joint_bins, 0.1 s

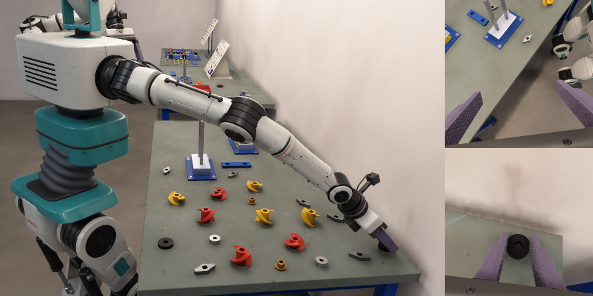R joints 58 80 -105 49 -46 8 -16, 426 -832 34, 56 -44 -70, -62 -79 0, 36. L joints 113 66 -91 101 -57 92 -49, 421 250 349, 0 -42 -91, -100 0 0, 128. Torso joints 365. Base. Camera -541 -990 629, 74 57 -37, 62 -78 5

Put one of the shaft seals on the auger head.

133 139 131 146 120 130 122 62 128 128 128 128 128 128 128 255 128 128 128 128
